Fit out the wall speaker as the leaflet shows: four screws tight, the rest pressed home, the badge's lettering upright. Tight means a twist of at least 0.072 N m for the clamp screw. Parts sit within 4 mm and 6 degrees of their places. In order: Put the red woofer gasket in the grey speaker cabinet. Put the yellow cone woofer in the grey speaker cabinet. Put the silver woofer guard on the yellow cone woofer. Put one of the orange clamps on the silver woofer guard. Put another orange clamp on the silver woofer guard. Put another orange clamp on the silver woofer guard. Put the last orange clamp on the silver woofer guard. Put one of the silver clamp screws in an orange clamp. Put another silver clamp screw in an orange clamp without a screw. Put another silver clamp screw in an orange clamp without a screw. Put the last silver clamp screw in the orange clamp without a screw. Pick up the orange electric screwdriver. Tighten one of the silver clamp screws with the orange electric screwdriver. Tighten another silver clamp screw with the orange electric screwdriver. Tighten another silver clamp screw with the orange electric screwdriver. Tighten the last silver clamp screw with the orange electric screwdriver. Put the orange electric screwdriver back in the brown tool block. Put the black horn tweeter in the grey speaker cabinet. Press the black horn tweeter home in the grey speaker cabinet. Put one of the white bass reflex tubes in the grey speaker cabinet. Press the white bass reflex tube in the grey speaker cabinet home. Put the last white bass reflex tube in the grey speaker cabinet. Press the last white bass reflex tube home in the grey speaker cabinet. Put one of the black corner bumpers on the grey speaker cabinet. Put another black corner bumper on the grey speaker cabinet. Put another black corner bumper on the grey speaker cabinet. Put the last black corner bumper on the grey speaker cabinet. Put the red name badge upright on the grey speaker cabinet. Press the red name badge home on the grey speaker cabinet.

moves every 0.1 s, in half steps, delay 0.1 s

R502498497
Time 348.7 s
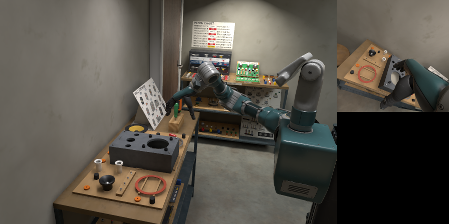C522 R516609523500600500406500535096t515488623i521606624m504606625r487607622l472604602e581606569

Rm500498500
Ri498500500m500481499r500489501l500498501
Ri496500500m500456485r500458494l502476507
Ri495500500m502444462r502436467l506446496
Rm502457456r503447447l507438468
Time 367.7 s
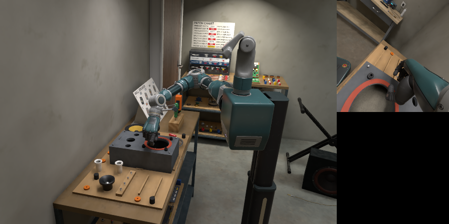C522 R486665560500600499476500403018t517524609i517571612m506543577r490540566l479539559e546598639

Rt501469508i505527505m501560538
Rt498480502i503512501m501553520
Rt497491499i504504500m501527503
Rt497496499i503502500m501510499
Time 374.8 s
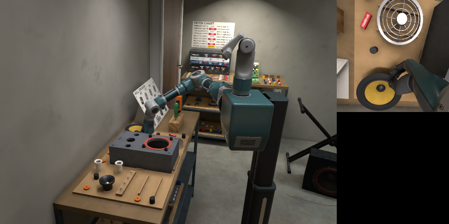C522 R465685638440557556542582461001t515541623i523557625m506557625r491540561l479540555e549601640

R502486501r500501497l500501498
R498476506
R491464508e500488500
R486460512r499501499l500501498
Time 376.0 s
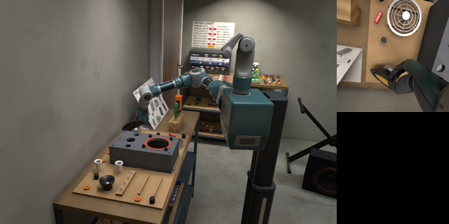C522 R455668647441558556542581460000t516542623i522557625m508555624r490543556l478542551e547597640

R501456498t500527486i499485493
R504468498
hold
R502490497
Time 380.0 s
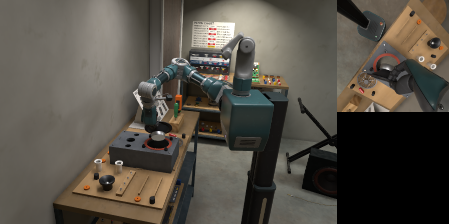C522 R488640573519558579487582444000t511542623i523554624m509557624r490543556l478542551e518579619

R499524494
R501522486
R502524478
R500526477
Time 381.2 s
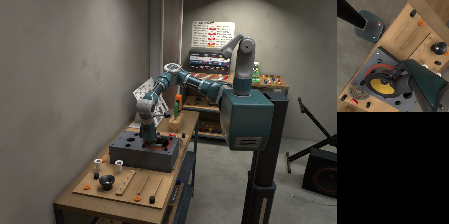C522 R487657563519557580487582444000t513544622i523558625m507557624r490543556l478542551e509586611

R503538487e489520489
R505538491t505522489i498483493m498484492e492520494
R505532494e495514496
R504524495
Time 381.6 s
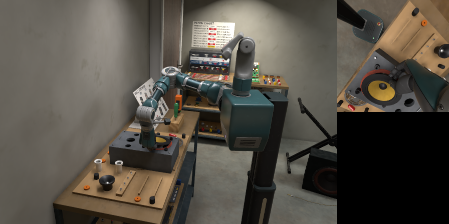C522 R487665561519557580487582444000t514545622i525558625m506557625r490543556l478542551e506590608

R502514497
Rt502516493i496487495m501488494
Rt500506498i498495499m501496498
Rt500499500i500501500m500501500
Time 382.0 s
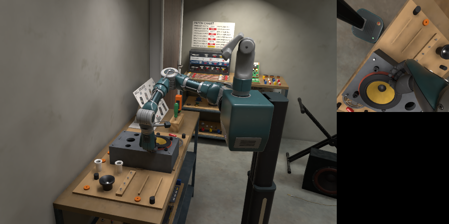C522 R487667561519557580486582445000t515545622i526559625m505557625r490543556l478542551e506591607

Rt500499500i500501500m499501500
Rt500499500
Rm500501499
Rm500501499
R501498498i500499499
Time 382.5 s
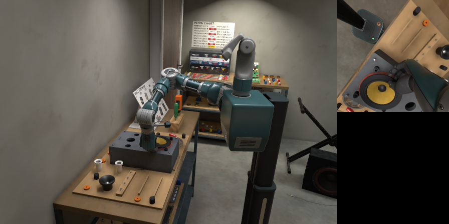C522 R487667561519557580487582444002t515543622i526561626m505558625r490543556l478542551e506591607

R502496494i500500499m499502500
R501496488
R501496483t500499500m499503500
R500496480
R500496480t500497499i500501500m500504499
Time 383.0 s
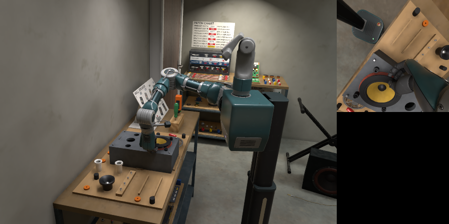C522 R487667560519557580487582444003t515542622i526561625m504559625r490543556l478542551e505591606

R502496478t500498500i500502500m500504499
R503494480t500496500m500504499
R503486477t500491502i499504500m501507500r500500503l500499501
R503476477t500490502i498503500m502503501r500499504l501498505
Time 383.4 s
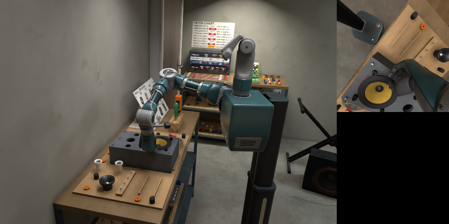C522 R487666556519558580487582444008t515540622i526563625m504564624r490543556l478542551e504591604

R504472482t500491502m502501501r500497507l500498504
R503474492r500498504
R502484497i499500500m501499500l500499505
R501492498t500498500r500500502
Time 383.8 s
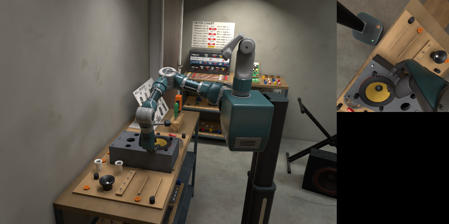C522 R487661553519557580487582444022t515530624i524566625m506567625r490541562l478539555e503589602

R501498498
Rr500500502
Rr500500502
hold
hold
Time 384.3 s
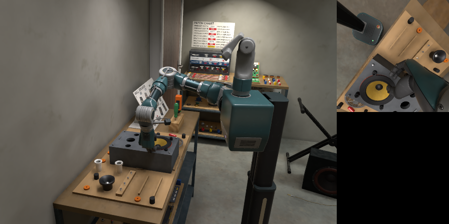C522 R487660553519557580487582444023t515528624i524566625m506566625r490541565l478539559e503589602

Rr500499501
hold
R504500498
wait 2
R501500498
Rt500499501i500502501m500499500
Rt500491502i499512503m499493496
Rt500477502i497526502m499481478
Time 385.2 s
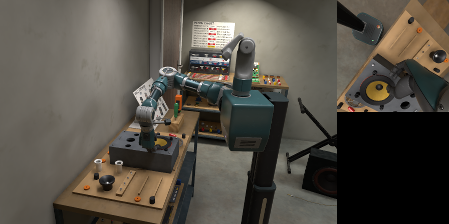C522 R487661553519557580487582444024t515527625i524567626m506566625r490540566l478539559e503589602

Rt501469500i494532499m499479461
Rt501470497i495528496m499486460
Rt500480496m501496471
Ri496507498m501500487
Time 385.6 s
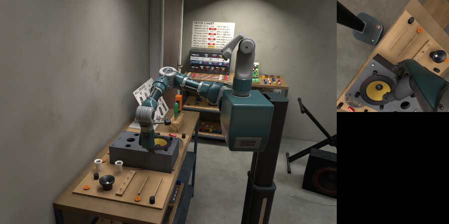C522 R487661553519557580487582444058t515498626i519599626m505544589r490540566l478539559e503589602

Rm501500494
Rt500498500
hold
hold
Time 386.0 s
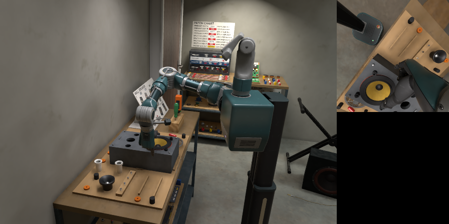C522 R487661553519557580487582444071t515488623i515604624m506544575r490540566l478539559e503589602

hold
hold
R503484500496500502500t500505501i500495501
R503470505490502503500t500511501i500489501
R507458526483506505500t500511501i500488501
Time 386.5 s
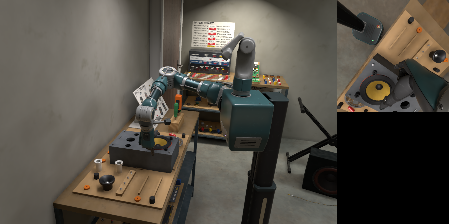C522 R487660553519558579487581444070t515489623i515603625m506544574r490540566l478539559e503588603

R514458550478508505500t500511500e562486582
R525474578475510506500t500510495i499492491e589496606
R533492597474510507500t500512488i500490486
R536506610474512507500t501512483i501489483
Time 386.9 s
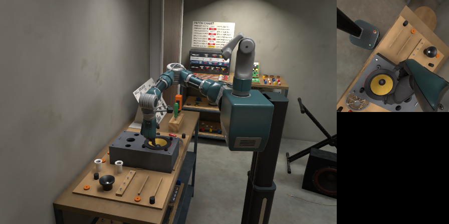C522 R490653565520571567480570432044t515505622i515586622m506544574r490540566l478539559e521587624

R536506613474510507500t501509487i501492489
R536508613475510509500i500497495
R534508611474510510500t499501500i499500500
R534510611474512510500t500507498i501494498m500500498r500501498l501501499
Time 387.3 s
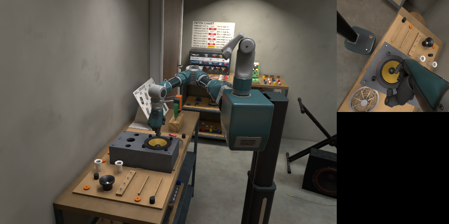C522 R496655584520582554472557423029t516516608i516577608m506544574r490540566l478539559e544593638

R537512611474510510500t500502499i500498500m500499500r500501500l501500500
R536520610476510511500i500499499m500500501
R533530607474512513500m500500501r500500501l500500501e628534499
R529550599470512515500e606532492
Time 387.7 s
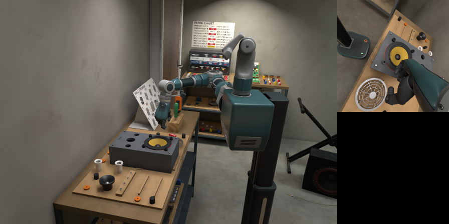C522 R503658606516592536462540416024t516519607i516574608m506543574r490541566l479539559e575601645

R526570587469512516500e588528488
R522592566469512516500e560520489
R515602542472512516500
R508596522479510514500
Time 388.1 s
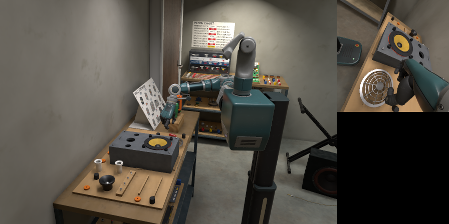C522 R508672623508599514452517414026t516518607i516575607m506544574r490541566l479539560e593606643

R504578508484508510500
R502554501488506509500
R502534501492504507500
R502516501
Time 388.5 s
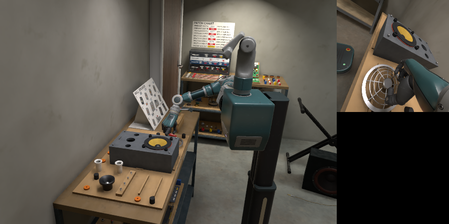C522 R509688626501600501446502416026t516518607i516575607m506544574r490541566l479539560e593607643

R501504498
hold
hold
hold
R503510500
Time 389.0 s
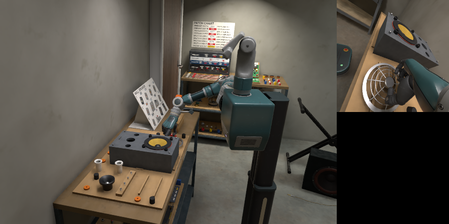C522 R509691626500600500445500416026t516518607i516575607m506544574r490541566l479539560e593607643

R503520502e481488505
R500524503
R500520500
R500510500
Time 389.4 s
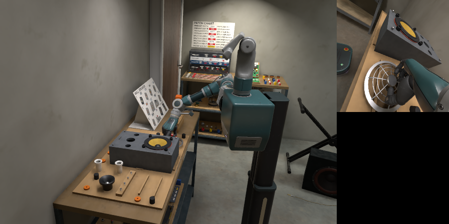C522 R509694627500600500445500416026t516518607i516575607m506544574r490541566l479539560e590606643

R502504497
hold
Rt500503500i500497500
R501498498t501505500i501495500
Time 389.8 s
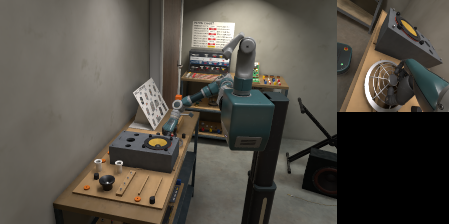C522 R509696627500600500445500416026t516518607i516575607m506544574r490541566l479539560e589605643

hold
Ri501495501
Ri500495501
Ri500501500
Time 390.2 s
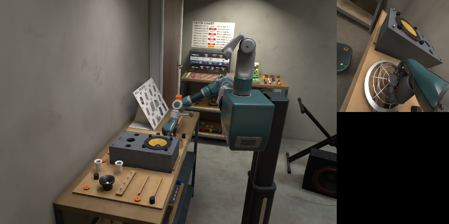C522 R509696627500600500445500416019t517523607i517570608m506544574r490541566l479539560e589605643

Rt499500499i500498499
Rt500504498i501495497m500500498r500500498l500500498
Rt500507498i501491497m500500497r500500497l501500497
Rt500508498i501491497m500500497
R501496498t500509498i501490497m500500497r500500497l501501497
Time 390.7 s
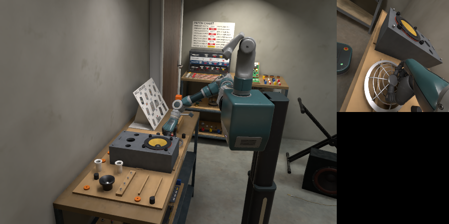C522 R509696627500600500445500416017t517524606i517568607m506544572r490541564l479539558e589605643

R502484497i502490497m500500497r500500497e502490501
R502470497t501510497m500500497l500500498e508490499
R502464497m500500497r500500497l500500498e511492499
R501466498t501507497i501493497m500500497l500500498
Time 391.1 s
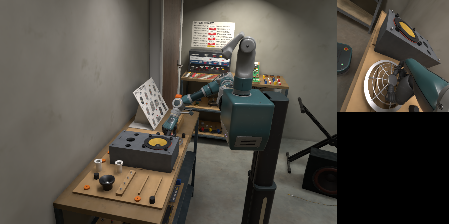C522 R509692627500600500445500416017t517524607i518567608m506544569r490540561l479540555e590604643

R503480500t500508497i501492497m500500497r500501497l500501498
Ri501491496m500500497r500501497l500501498
Rt500510496i501490496m500500497l500501498
Rm500501498r500501498
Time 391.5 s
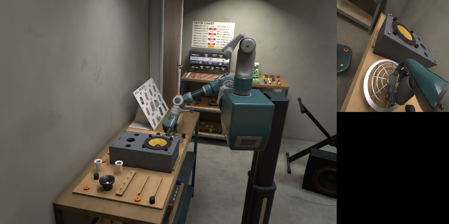C522 R509689627500600500445500416016t517524607i517567608m506544565r490541557l478541552e592604643

Rm500501498l500501499
Rr499501499
hold
R501496496
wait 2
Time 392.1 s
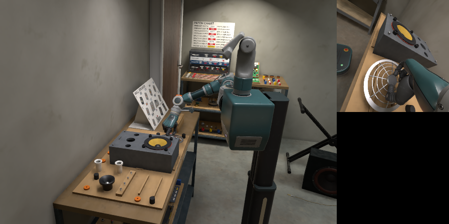C522 R509689627500600500445500416017t517524607i517568608m506545563r490542556l478542551e592604643

hold
R500486497
R501470496
R497442490503500500500
R495422478504500498500
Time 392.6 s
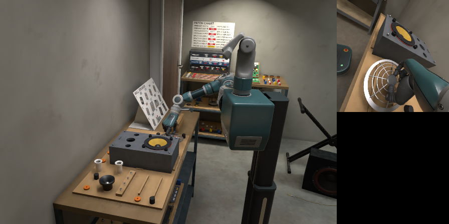C522 R509686627500600500445500416017t517524607i517568608m506545563r490542556l478542551e593604643

R485410460504500498500
R479412443502500497500
R473424425504500495500
R467440413505500497500
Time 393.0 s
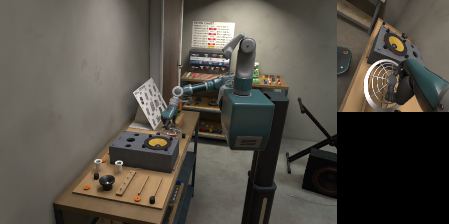C522 R506670621501600502445502416017t517524607i517568608m506545563r490542556l478542551e595602642

R463458402
R462468399503500500500
R462474396504500498500
R462474396
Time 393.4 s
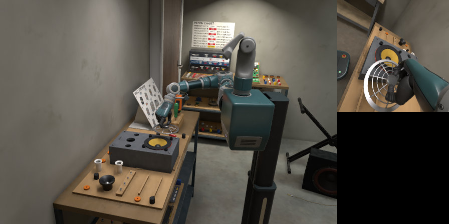C522 R499661603503600505445506417017t517524607i517568608m506545563r490542556l478542551e586601644

R464480400501500498500
R468490411501500498500
R479514433504500498500
R486532456
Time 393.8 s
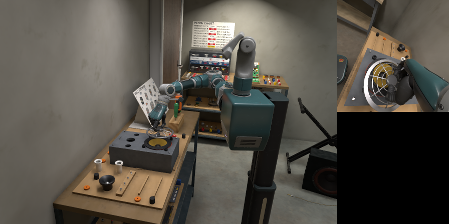C522 R491657583504600507445509417017t517524607i517568608m506545563r490542556l478542551e569600644

R496536476
R500526490500500500500
R502512497
hold
